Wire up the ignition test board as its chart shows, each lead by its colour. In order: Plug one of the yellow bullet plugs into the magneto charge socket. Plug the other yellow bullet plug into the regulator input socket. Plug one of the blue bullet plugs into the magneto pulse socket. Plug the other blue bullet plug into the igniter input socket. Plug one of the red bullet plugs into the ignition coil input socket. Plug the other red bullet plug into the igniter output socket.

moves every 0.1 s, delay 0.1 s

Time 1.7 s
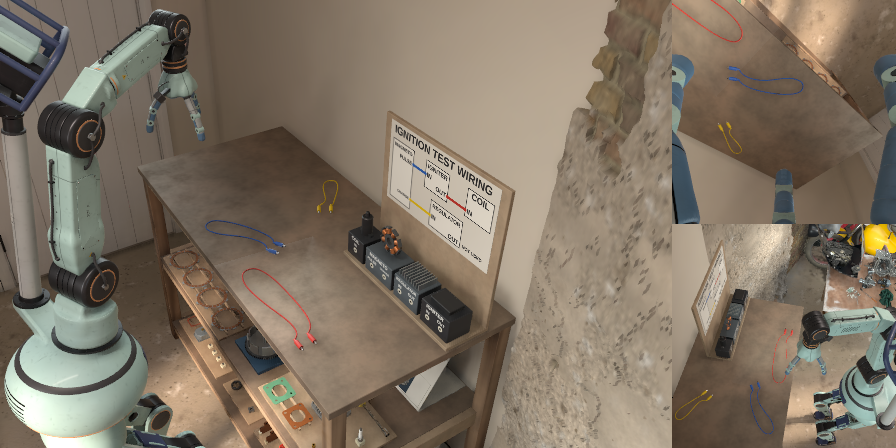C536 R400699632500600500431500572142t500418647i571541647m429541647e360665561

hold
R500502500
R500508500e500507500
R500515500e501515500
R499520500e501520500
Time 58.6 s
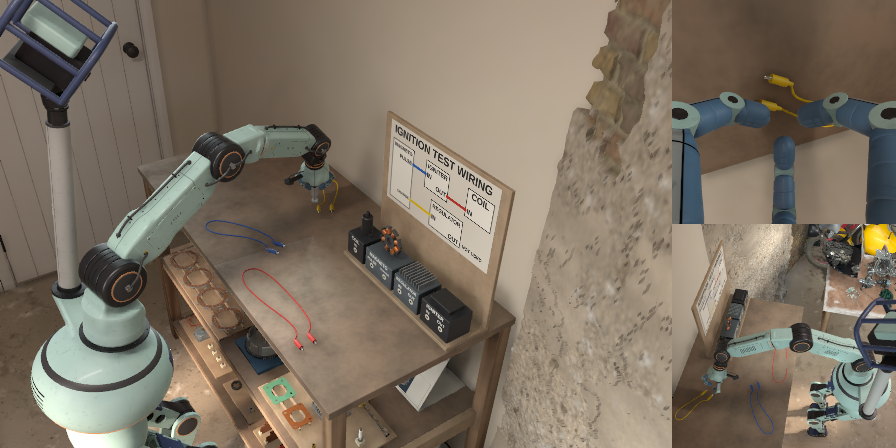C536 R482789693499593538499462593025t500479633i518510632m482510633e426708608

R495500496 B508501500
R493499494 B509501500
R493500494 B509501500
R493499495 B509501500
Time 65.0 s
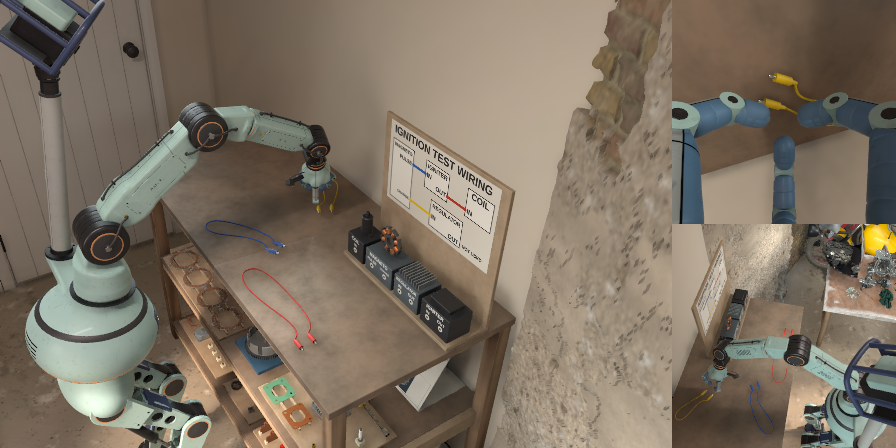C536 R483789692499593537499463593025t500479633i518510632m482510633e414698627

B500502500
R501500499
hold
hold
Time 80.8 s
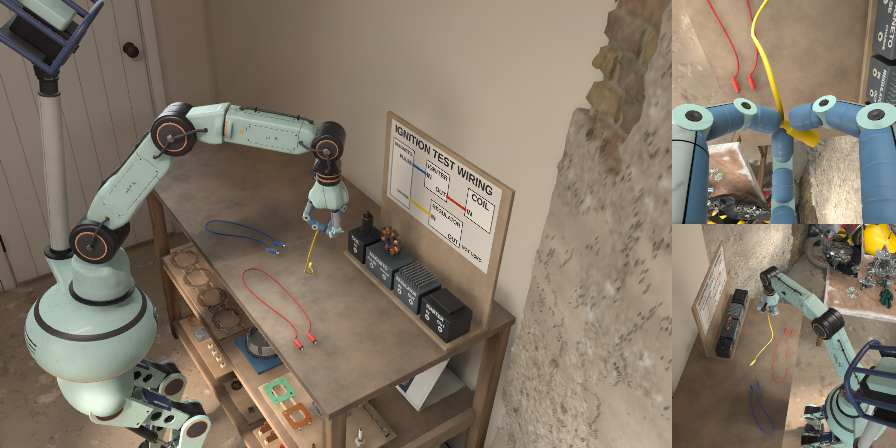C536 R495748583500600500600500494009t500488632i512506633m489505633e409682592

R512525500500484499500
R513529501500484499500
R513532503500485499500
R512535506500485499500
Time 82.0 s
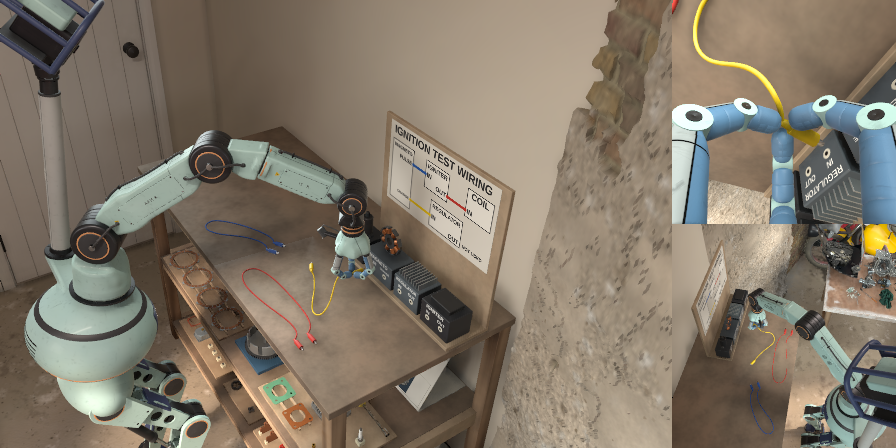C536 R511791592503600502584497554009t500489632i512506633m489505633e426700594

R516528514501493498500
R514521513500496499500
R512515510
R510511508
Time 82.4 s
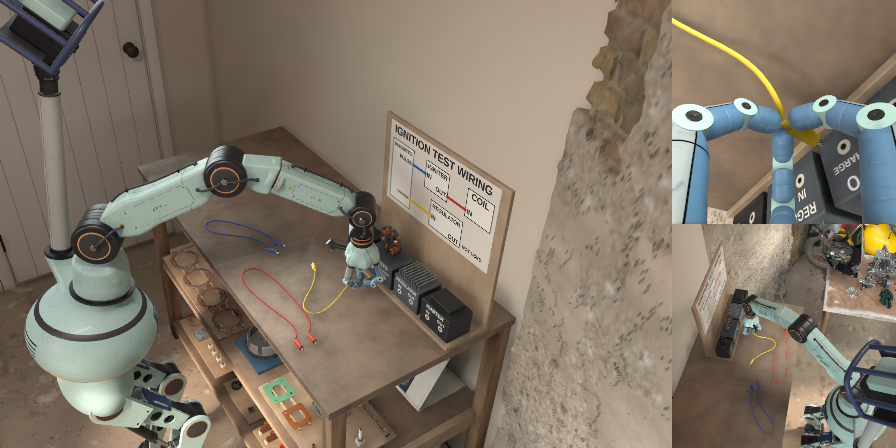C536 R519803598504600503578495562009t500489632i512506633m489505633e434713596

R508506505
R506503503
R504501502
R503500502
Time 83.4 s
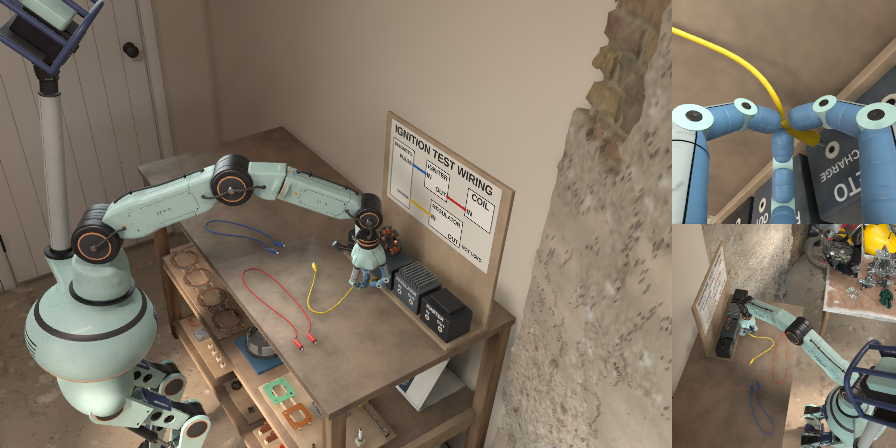C536 R522805600504600503578495562009t500489632i512506633m489505633e436718597

R504501502
R505502502500502500500
R504501502
R503501502500501500500
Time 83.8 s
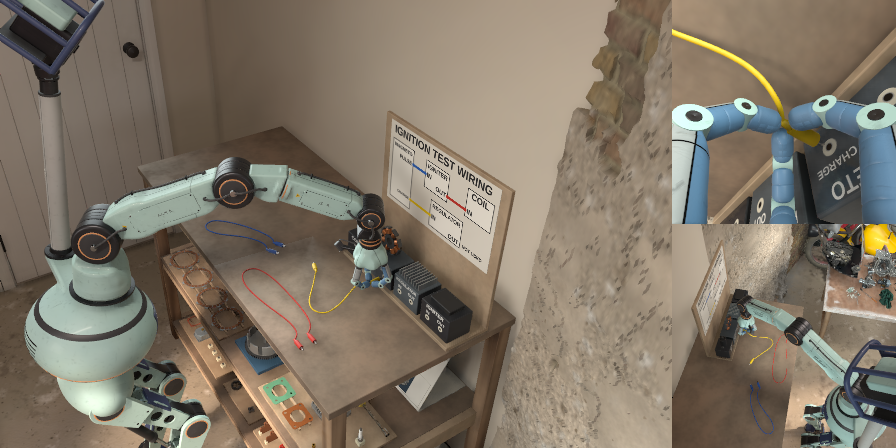C536 R524805601504600503580495560009t500489632i512506633m489505633e437721597

hold
hold
hold
hold
hold
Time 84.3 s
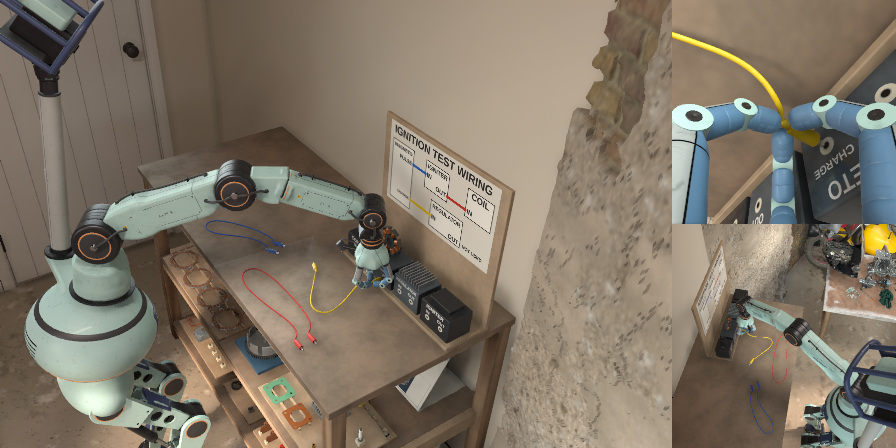C536 R524805601504600503580495560009t500489632i512506633m489505633e437722597

R501500501
R501500501501500499500
R501501501
R502501501
R502501501
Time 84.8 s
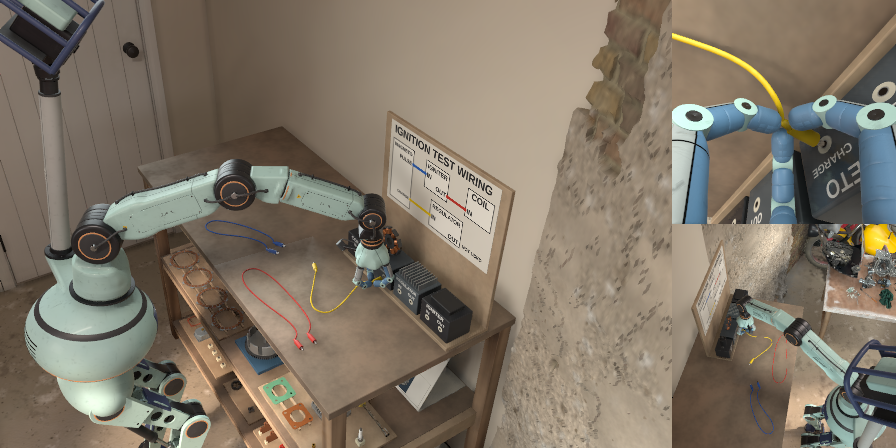C536 R525805602505600504580493560009t500489632i512506633m489505633e437721597

R502500501501500499500
R502500501
R501500501
R501500502
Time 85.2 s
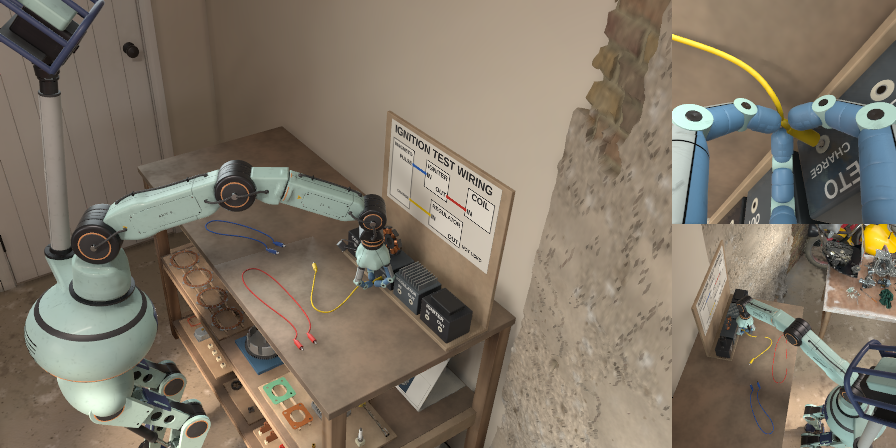C536 R525806602506600505580492560008t500488632i512505633m489505633e437722597

hold
hold
hold
hold
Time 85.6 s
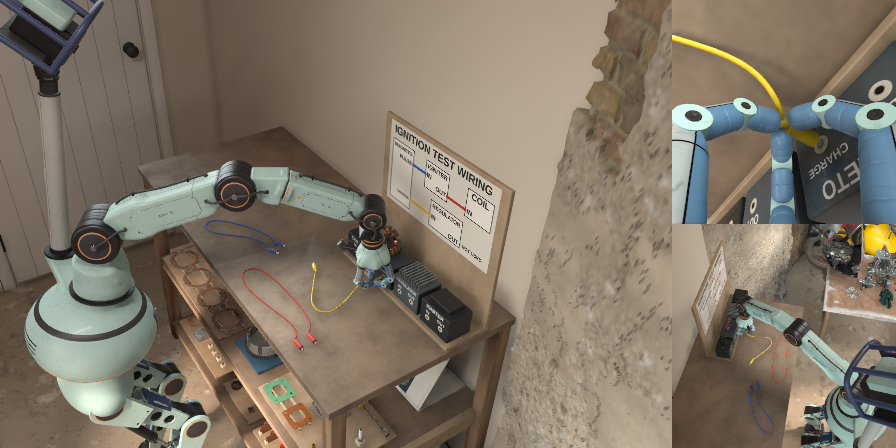C536 R525806602506600505580492560008t500488632i512505633m489504633e437722597

R501499501500500499500t500505498i491497495m509497495
R502499501t500507496i488495492m512495492
hold
R502500501501500499500t500508495m512495491
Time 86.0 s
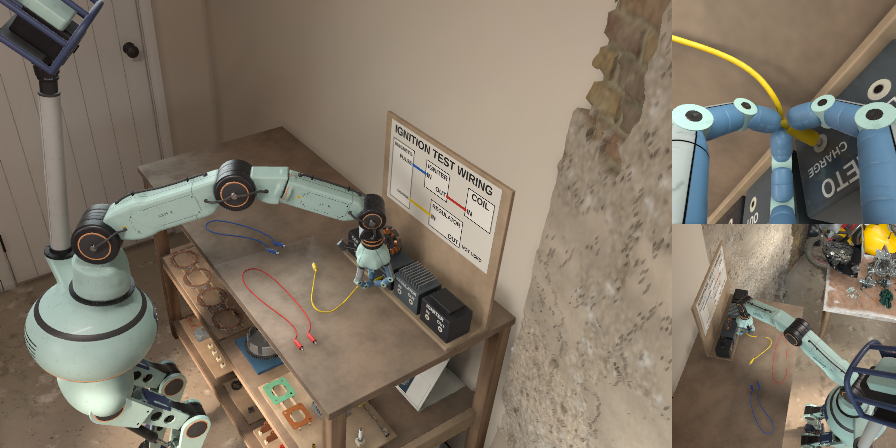C536 R526806603507600505580492560008t500488632i512505633m489504633e437722597

R502500501i487495491
hold
R503500502
R503499502500500499500
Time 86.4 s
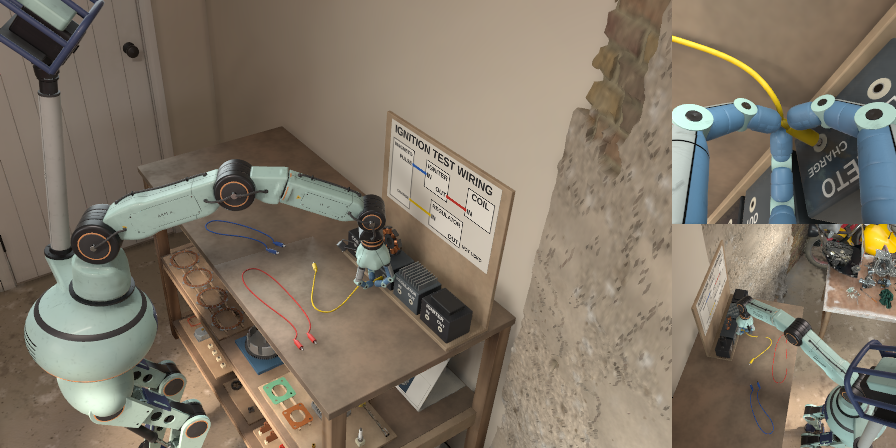C536 R526806603507600506580491560008t500488632i512505633m489504633e437721597

R503499502
R503499502501500499500
hold
R503499502
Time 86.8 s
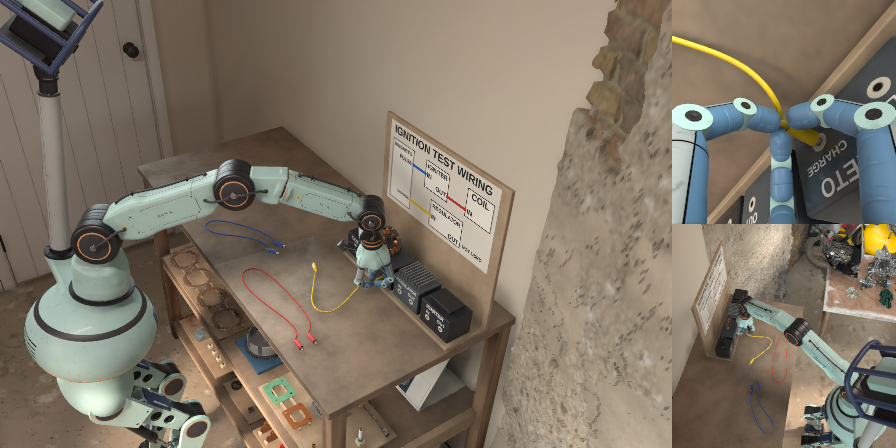C536 R526806603508599507580489559008t500488632i512504633m489503633e437721596

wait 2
R503499503500500499500
R503498503501500498500
hold
R504498502501500498500
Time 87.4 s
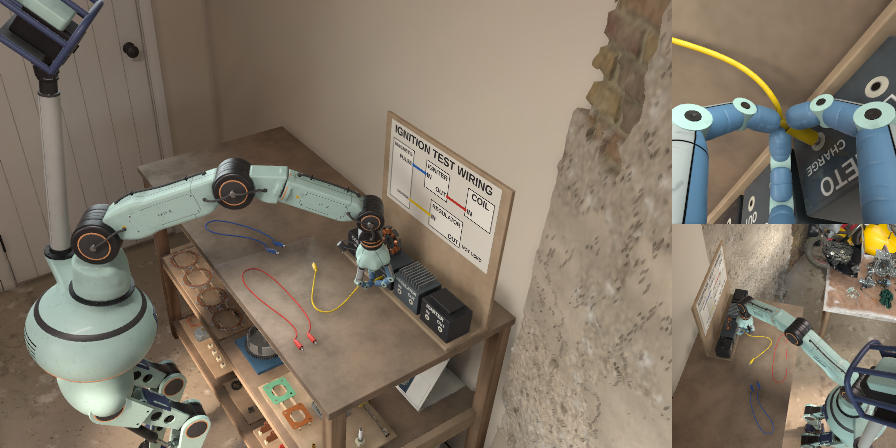C536 R526805603510599507580488559008t500488632i512504633m489503633e437720596

R504499502501500498500
R503498502501500498500
R503498503501500498500
R503499503501500498500
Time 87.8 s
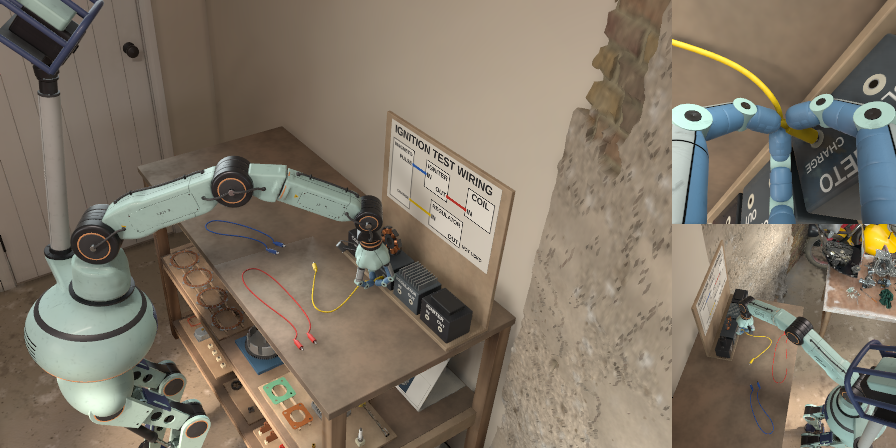C536 R526805603512599509579485559007t500489631i512504633m489502633e436718596

R503499502501500498500
R503499501501500498500
hold
hold
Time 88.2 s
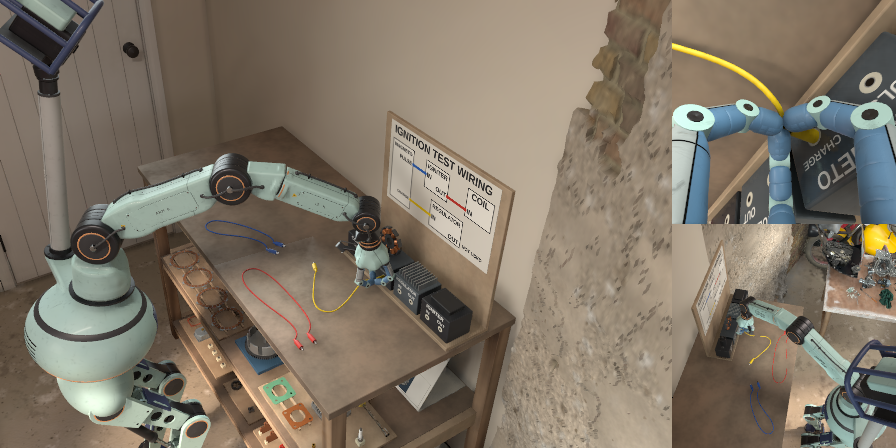C536 R527805603514599510579483559003t500490630i510502631m492501631e435717596

hold
hold
R502499501
R501499501
R500499501
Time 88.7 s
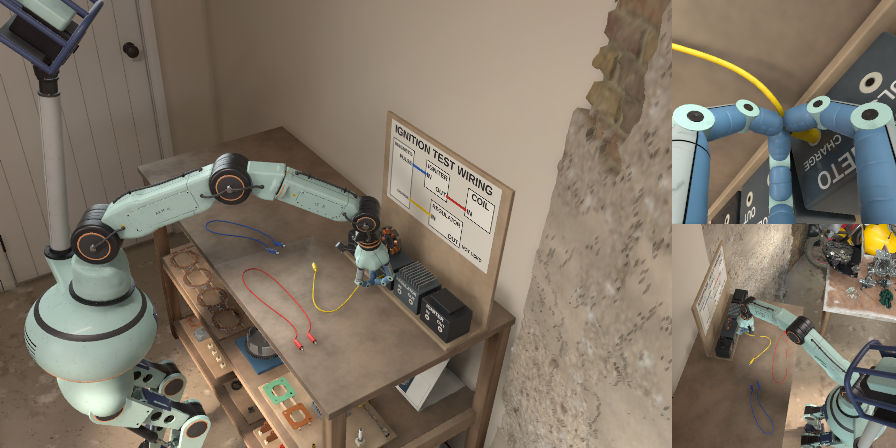C536 R527805603514598510579483559003t500491630i510503631m492501631e435716596

R500499500
R500499499
R500499499
Rm510497493
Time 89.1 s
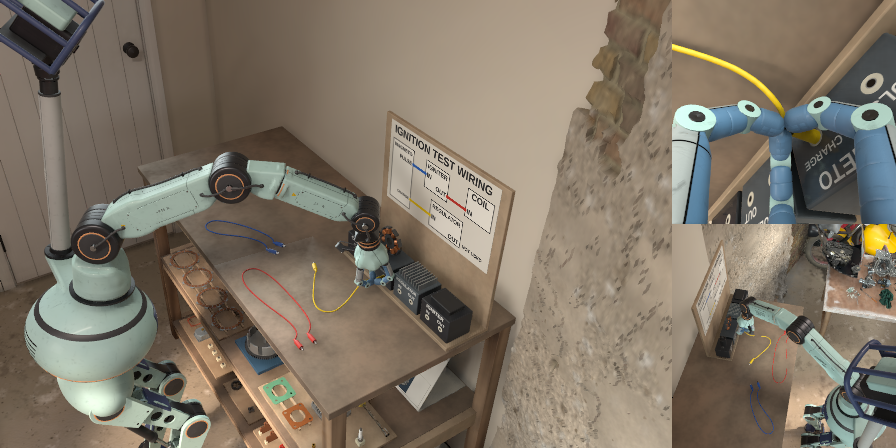C536 R526805603514598510579483559002t500492630i509503631m492501631e435716596

hold
R500499500i489496493
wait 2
R499499499t500504498i491497494m508498494
R498500499t500497500i498501497m501502498
R498500499t500490503i506505500m493507501
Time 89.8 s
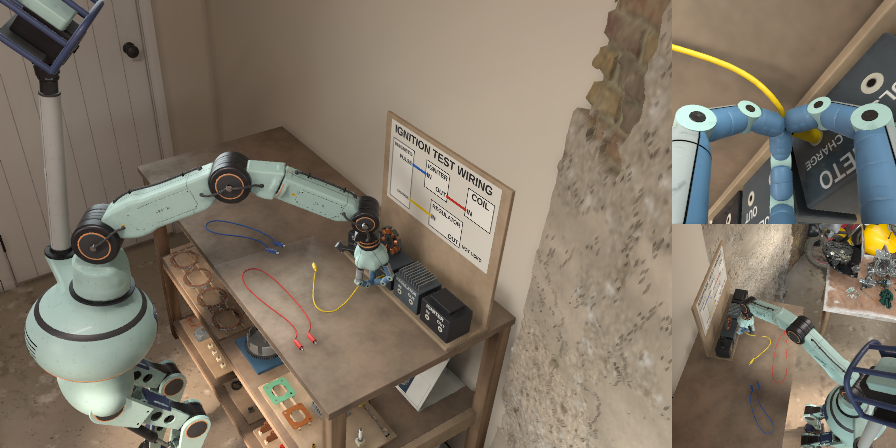C536 R526805603514598510579483559001t500492630i509504632m492502631e435715596

R498500498t500488502i508506501m490508501
R498499498t500490502i509506501m490508501
R498499499m494504501
R498498500i502502500
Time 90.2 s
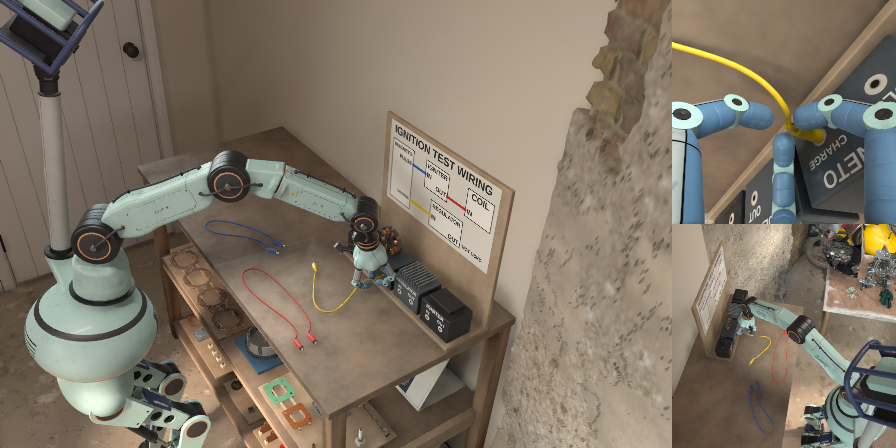C536 R525805602514598510579483559021t500481632i516509632m484509632e434715596

R499496500
R499493499i499500500
R498491499
R498488499t500501500
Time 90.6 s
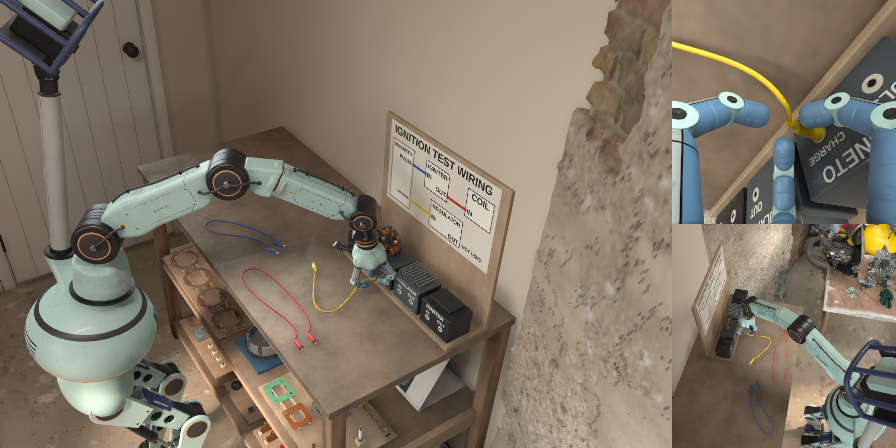C536 R525803602514598510579482559026t500479633i518511632m482511632e434713596

R497488499
R495488499500499500500
R493490500500498501500
R489491503499494502500
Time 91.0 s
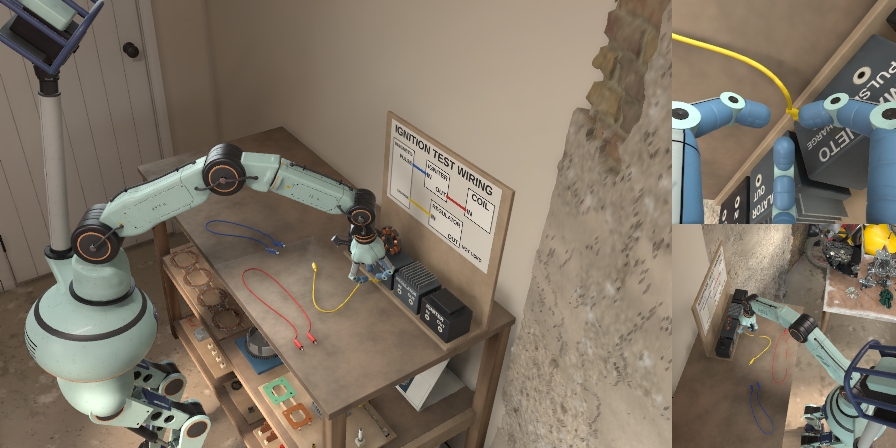C536 R523798601515598510578482560025t500480633i518511632m482511632e432709595

R485492505498490502500
R481493508497487503500
R479494511496485504500
R478496513496483504500
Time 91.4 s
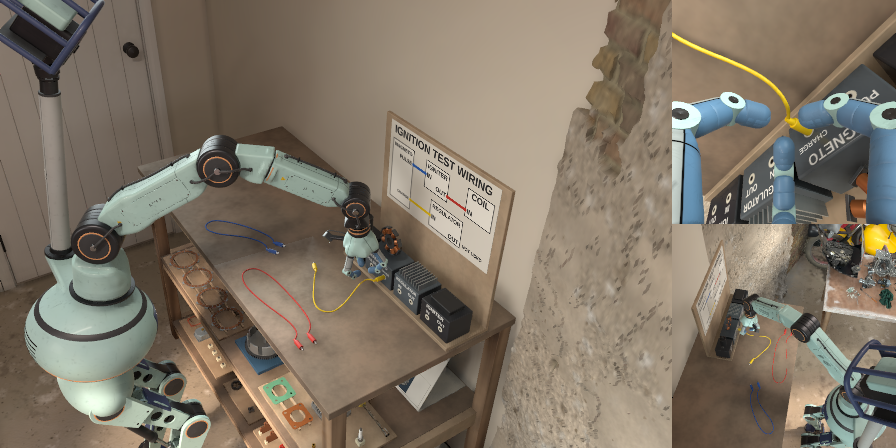C536 R517794604510599509570486570025t500480633i518511632m482511632e428704597

R478497514496482503500
R482497512497484503500
R484498512498484503500
R487500512498485502500
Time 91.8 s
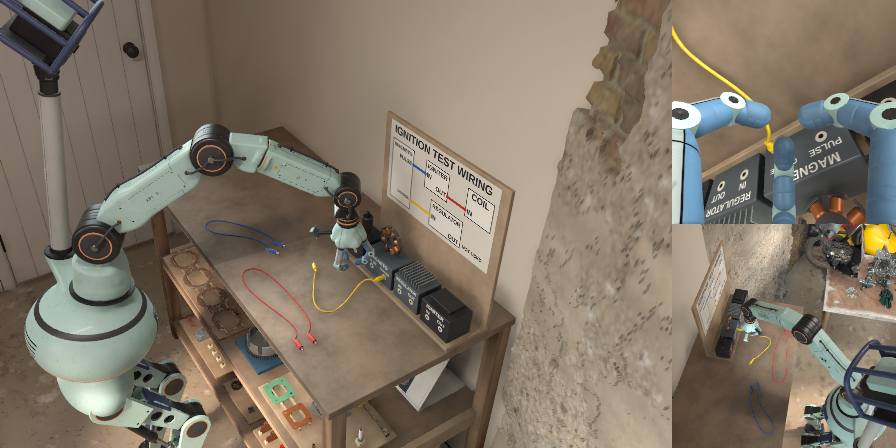C536 R507793610503600505548494587025t500480633i518511632m482511632e424698601

R487502512499486501500
R488502512499486501500
R488503512499486501500
R488505511499486501500
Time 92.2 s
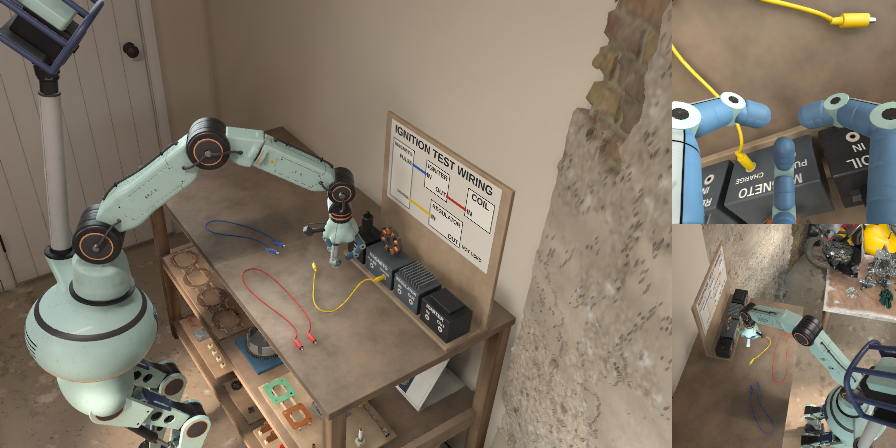C536 R502793614501600504530496595025t500480633i518511632m482511632e422696603

R489505510499486501500
R490506510499487500500
R491507510499487500500
R490508510499486500500
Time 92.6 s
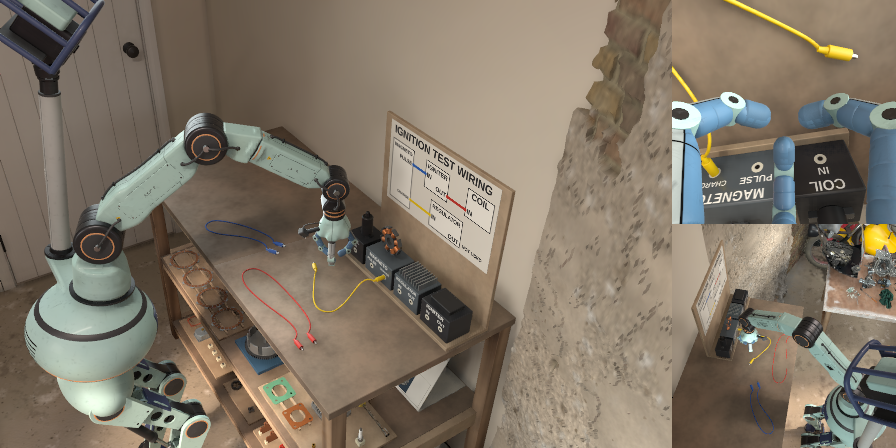C536 R497795619500600502510498599025t500480633i518511632m482511632e420694606

R491508509499486500500
R491509508499487500500
R491509508499488500500
R493508506500490500500
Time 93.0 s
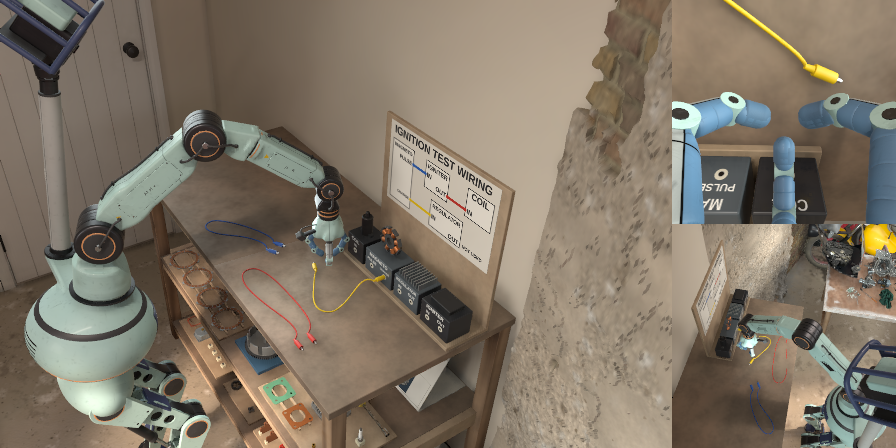C536 R492800623500600500487500599025t500480633i518511632m482511632e418694609

R495507504500492500500
R498505503500495500500
R499503502500497500500
hold
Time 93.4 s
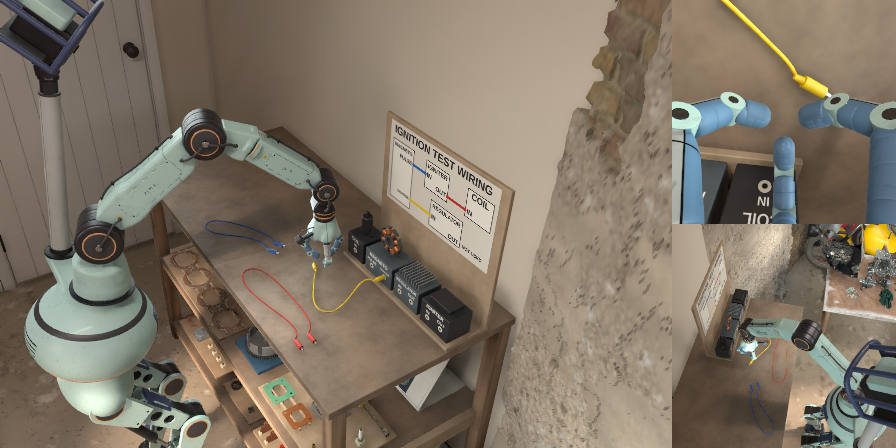C536 R491802625500600500477500597025t500480633i518511632m482511632e418694610

hold
R500500500
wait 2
R499501500
R497503500500499500500
R494504500
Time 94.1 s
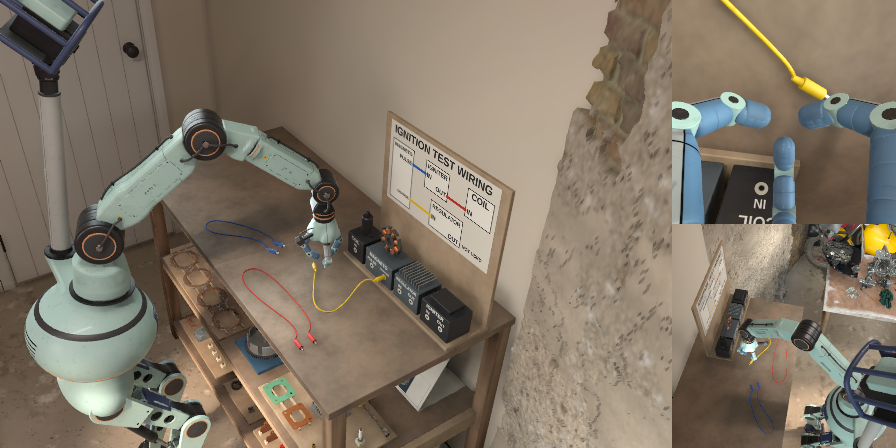C536 R490803625500600500476500597025t500480633i518511632m482511632e418694610

R492506500500498500500
R491509500
R491512500500498500500
R495514500
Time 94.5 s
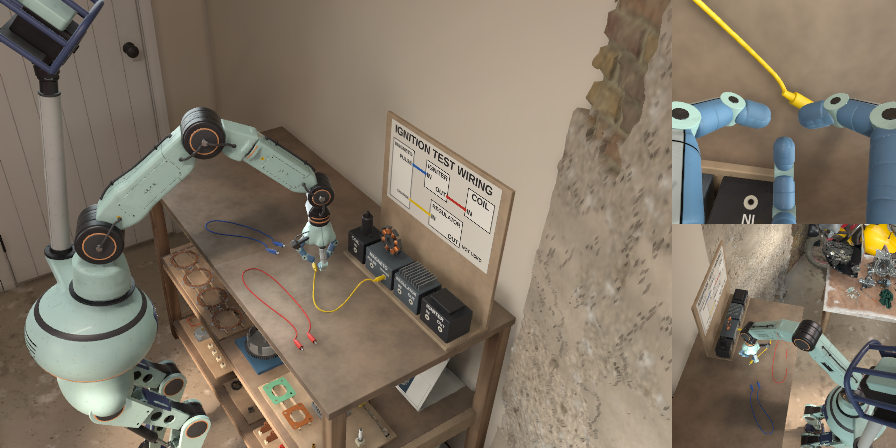C536 R486807625500600500473500596025t500480633i518511632m482511632e417693610

R498514500
R499513500
R499511500
R500507500
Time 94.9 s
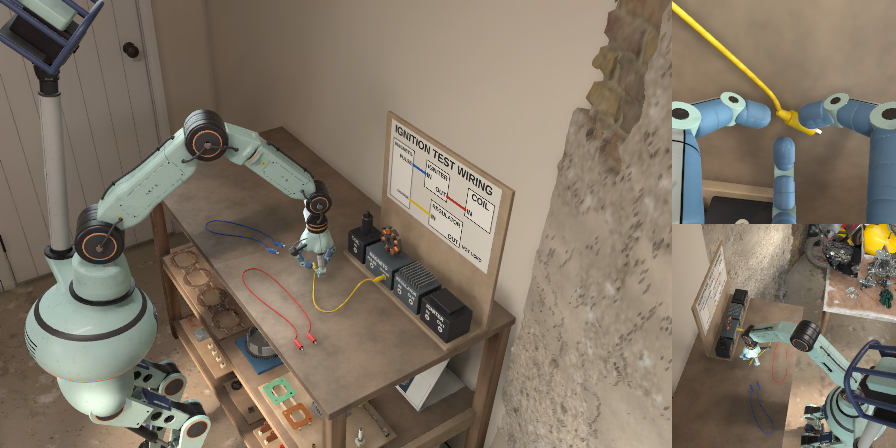C536 R486812625500600500473500596025t500480633i518511632m482511632e419695611

R500504500
R500502499
hold
R500500500
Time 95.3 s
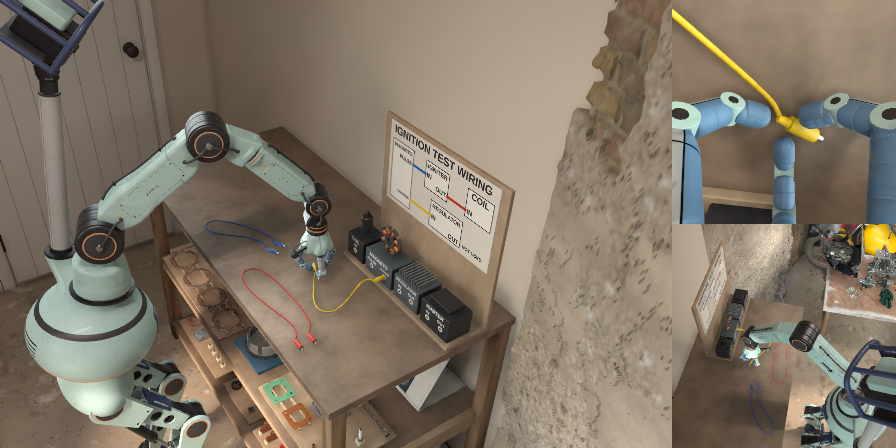C536 R486814625500600500473500596025t500480633i518511632m482511632e420696611

hold
Rt500505500i496497500m504498500
hold
Rm504498500
Rt500504500i496498500m504497500
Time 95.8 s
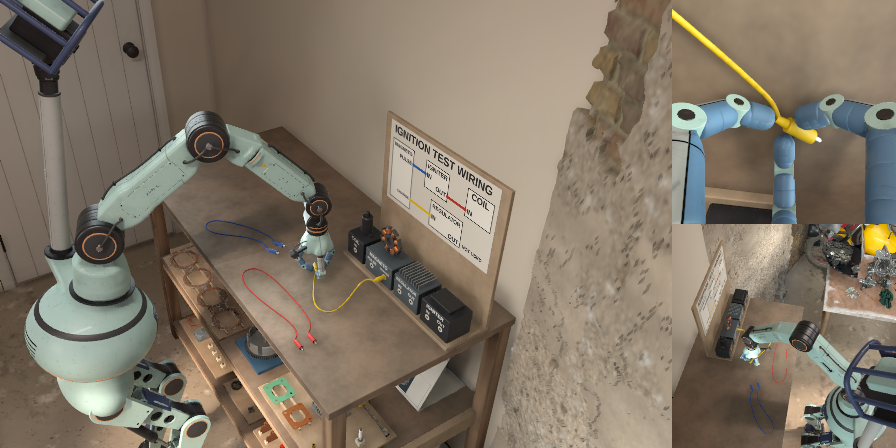C536 R486814625500600500473500596018t500484633i515509632m485509632e420696611

Rt500504500i496498500m504497500
Rt500504500i496498500m504497500
Rt500504500i501500500m501500500
Rt500501499i499499499m502499499
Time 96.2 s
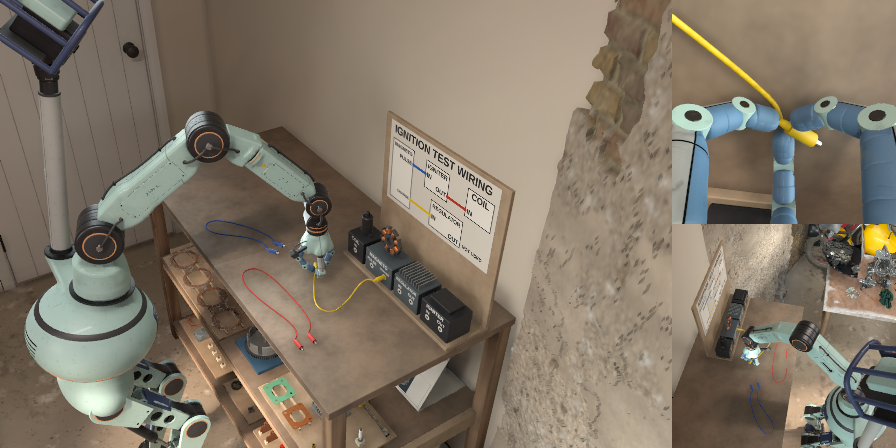C536 R486813625500600500473500596011t500488633i512507633m488507633e420696611

Rt500503498i495497497m505498497
Rt500503497i493496496m506497496
Rt500503498i494497497
R500496500m505498497
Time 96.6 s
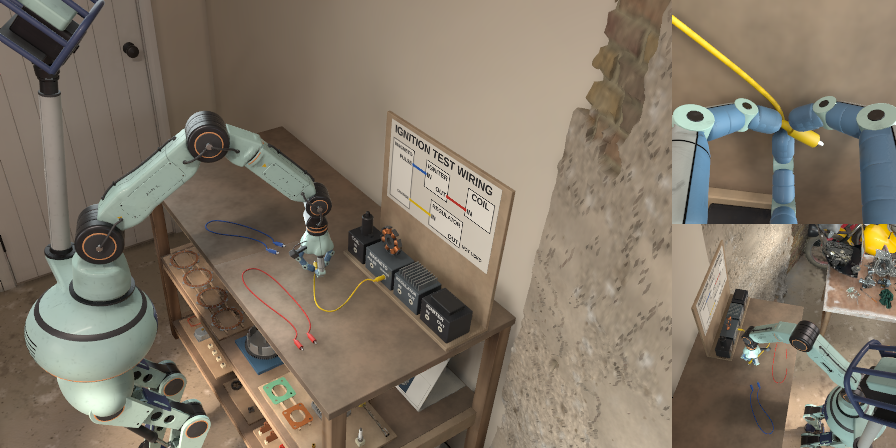C536 R486814625500600500473500596008t500489632i512506632m489506632e420696611

R500493499
R500491499t500502499i496498498
R500490499t500501499i496499498m504499498
R500490500
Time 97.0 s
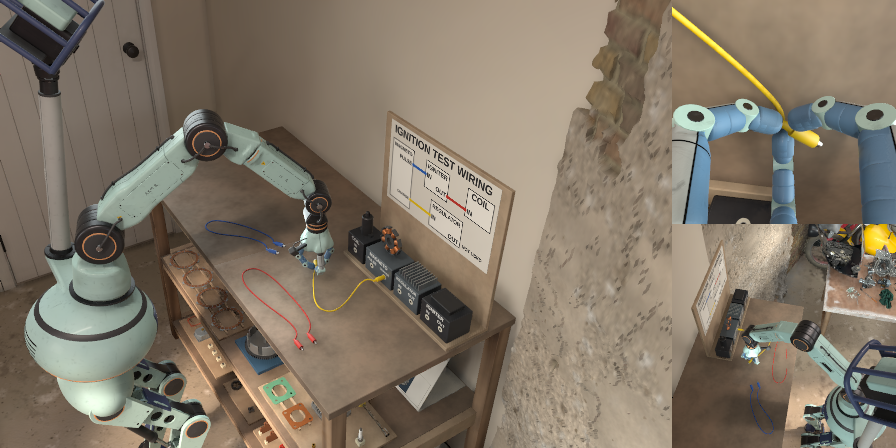C536 R486810624500600500473500596005t500491631i510505632m490505631e418694610

R500491500
R500494501
Rt500501500i497499498m503499499
R501500500
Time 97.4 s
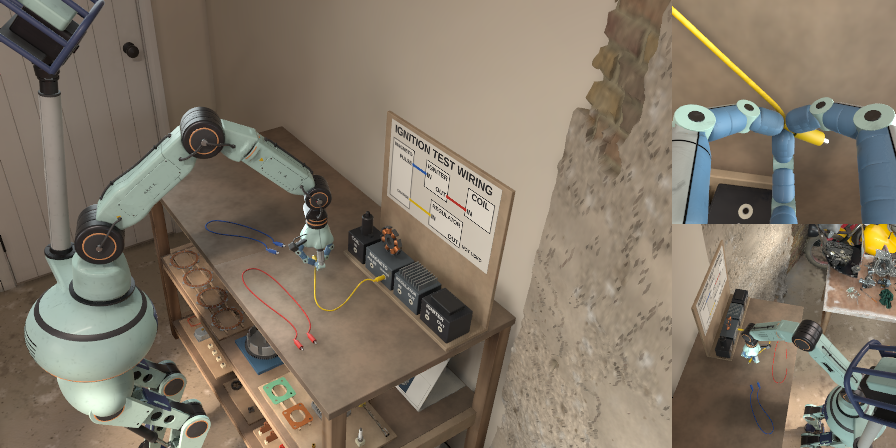C536 R485807625500600500473500596005t500491631i510505632m490505631e417693610

Ri496499498m504499498
Ri496499498
hold
hold
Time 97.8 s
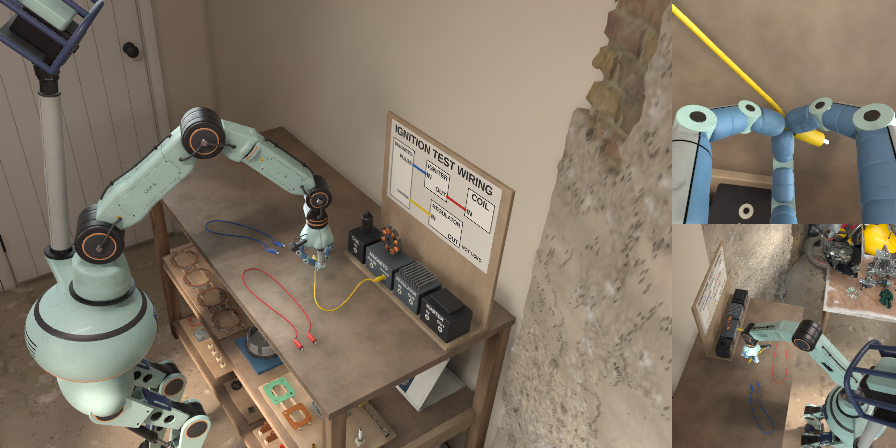C536 R486807624500600500473500596003t500492631i510504632m491504631e417693610

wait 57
R499498500500501500500
R499496501500503500500
R500493501500505500500
R500490501500508500500
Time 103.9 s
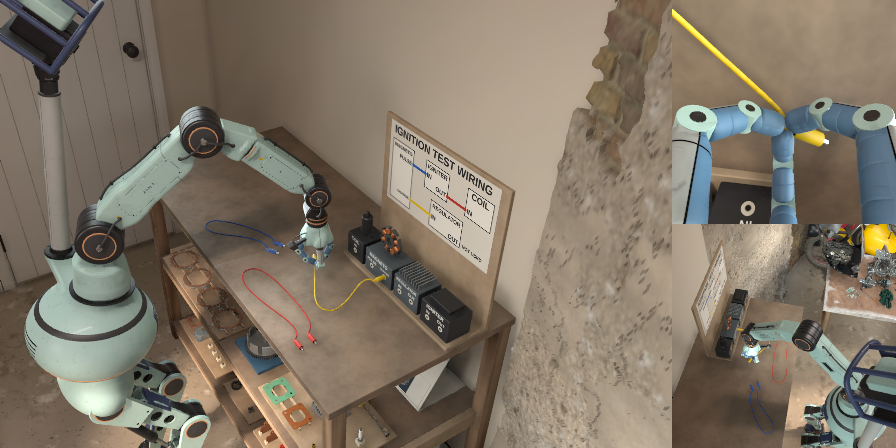C536 R485806625500600500476500597003t500492631i510504632m491504631e417692610

R500486502500512500500
R500483503500515500500
R500481503500517500500
R500481503500517500500
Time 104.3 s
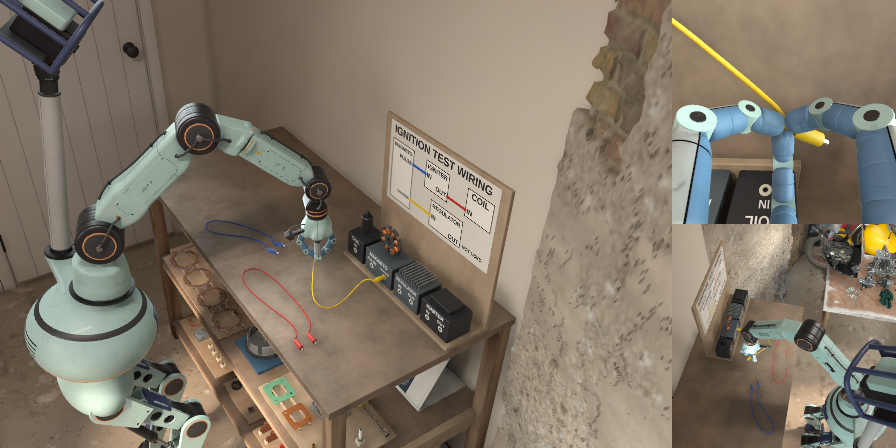C536 R486799626500600500498500600003t500492631i510504632m491504631e414689610

R500483503500518500500
R500484503500519500500
R501487502500518500500
R501490502500518501500
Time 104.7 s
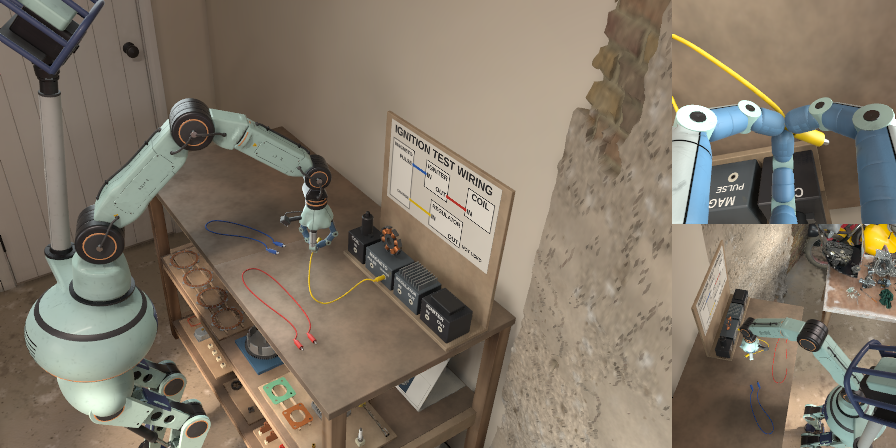C536 R486792627501600500522500598003t500492631i510504632m491504631e412687610

R501492503500519501500
R500494503500518500500
R501494503500518500500
R501494503500518500500
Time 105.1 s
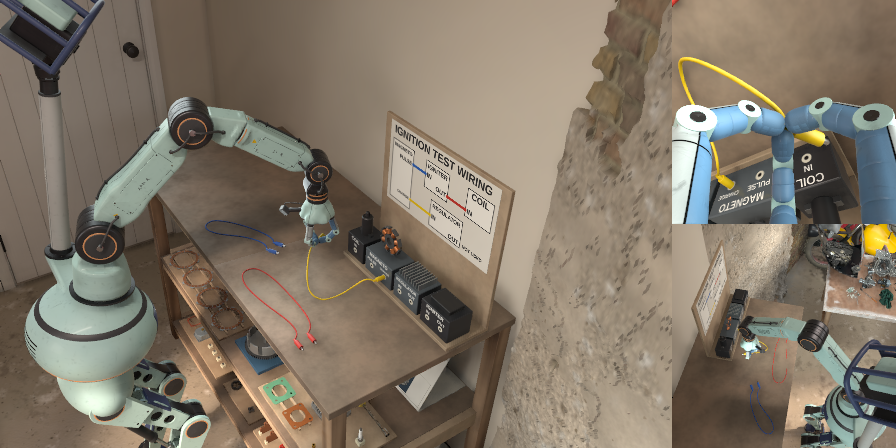C536 R486789628500600500548500588003t500492631i510504632m491504631e411686610

R502495503500518500500
R502496503500518500500
R501497503500517500500
R501498502500516500500
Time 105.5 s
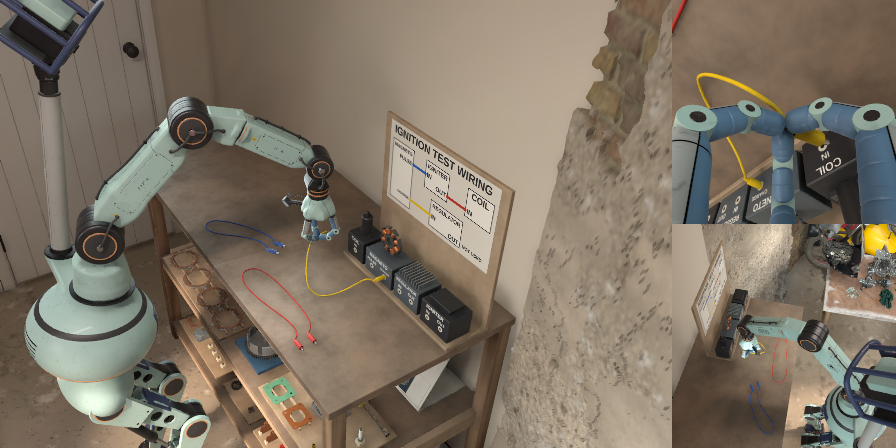C536 R487787629500600500570500571003t500492631i510504632m491504631e411686610

R501499501500513500500
R501500501500510500500
R501499501500506500500
R501499500500504500500
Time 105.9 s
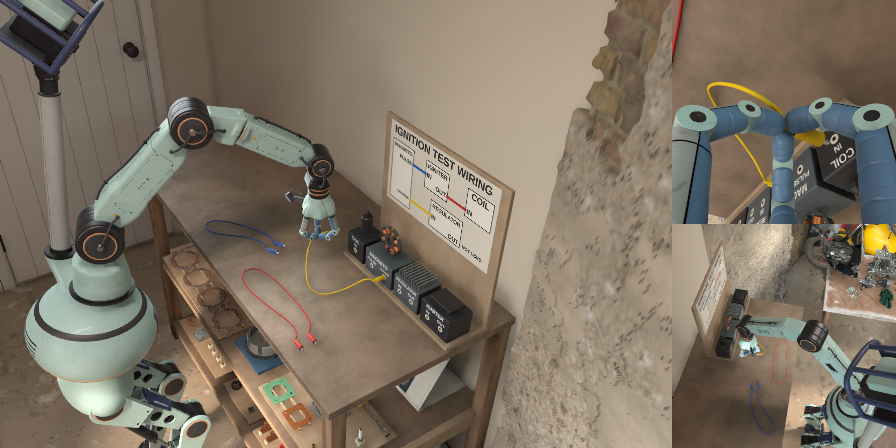C536 R487787630500600500582500557003t500492631i510504632m491504631e411687610

hold
hold
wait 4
B500499500
B500497500
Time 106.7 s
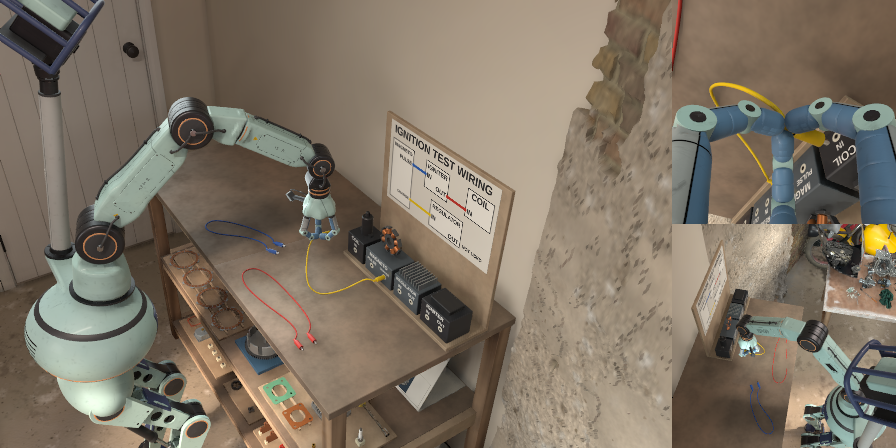C536 R487786630500600500583500556003t500492631i510504632m491504631e411687610

R500500500 B500496500
B500494500
B500493500
B499492500
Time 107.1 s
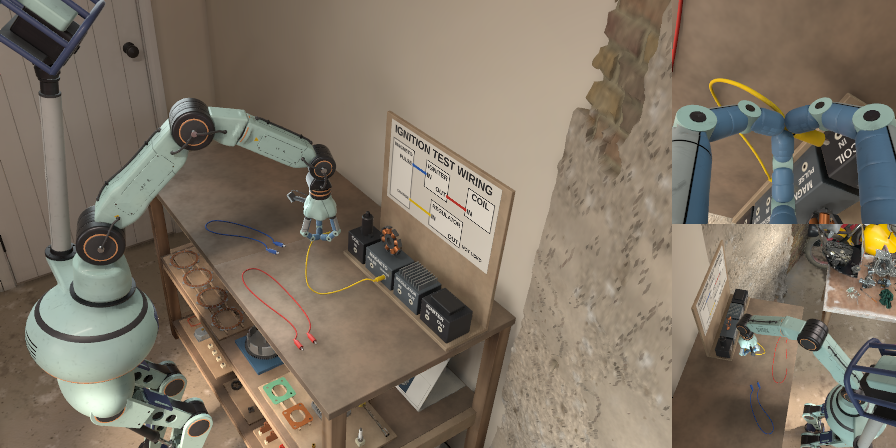C536 R488786628500600500583500556003t500492631i510504632m491504631e412687609

B499491500
B500490500
B500490500
B500490501
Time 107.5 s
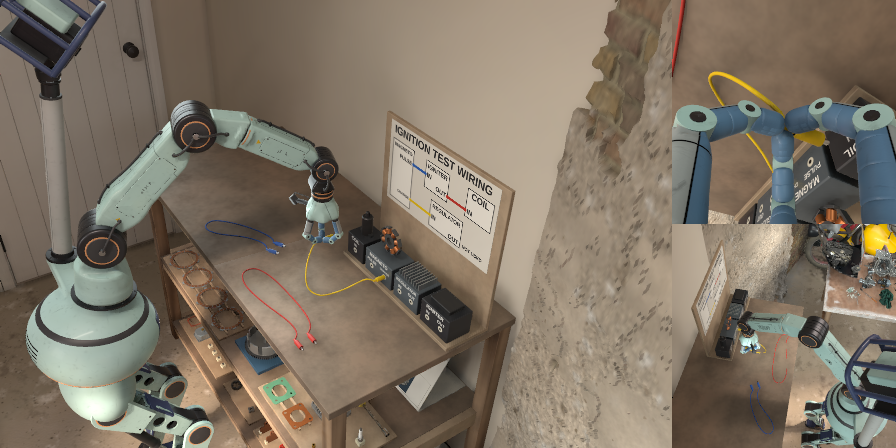C536 R490786625500600500583500556003t500492631i510504632m491504631e414687606

B500490501
B500490500
B499491500
B499492500
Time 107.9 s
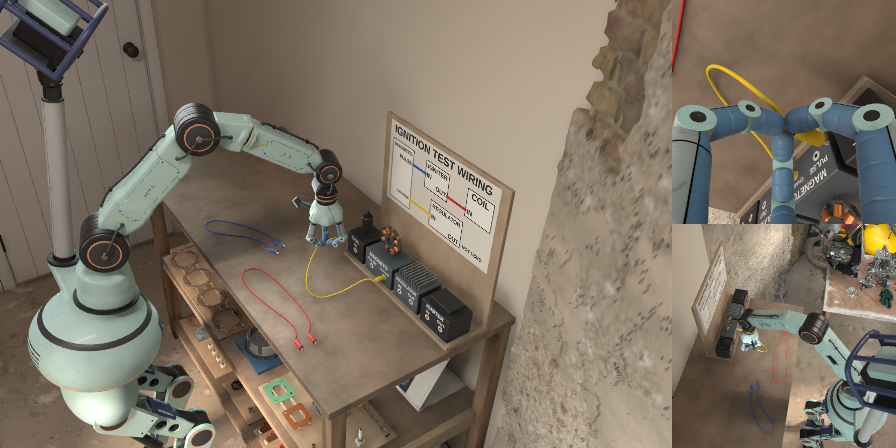C536 R492786622500600500583500556003t500492631i510504632m491504631e416687602

B500493500
B500494500
B500496500
B500497500
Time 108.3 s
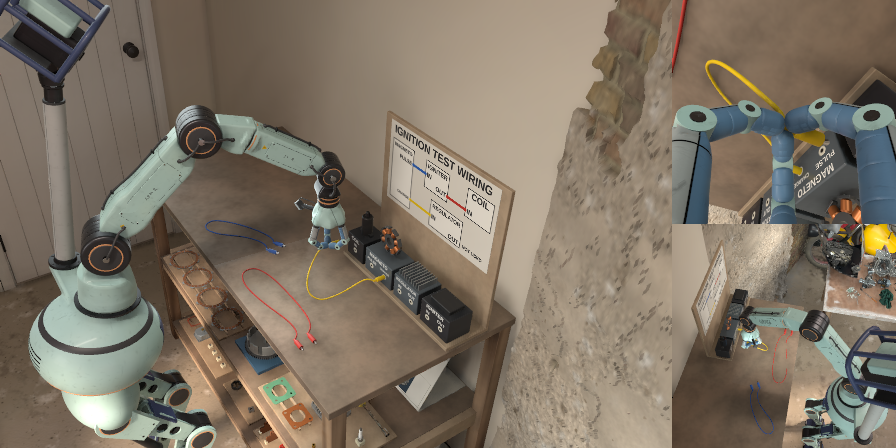C536 R494786619500600500583500556003t500492631i510504632m491504631e418687599

hold
hold
B500498500
B500496500
